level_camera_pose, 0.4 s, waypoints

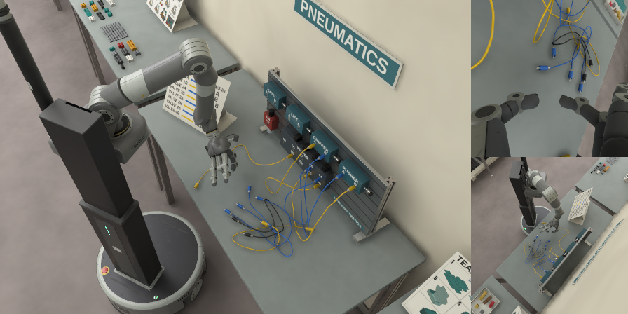R -51 1443 1129, 40 74 -55, -35 -43 -83, 34, tips 0 -30 157, 30 122 159, 0 27 160, -30 123 159. Base. Camera 1515, -2 76 64, 100 2 0
R487861532540574445465457417034t500500500i500500500m500500500r500500500 B500500500

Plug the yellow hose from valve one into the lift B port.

R478852527516571431427462443034i500503497r500502498
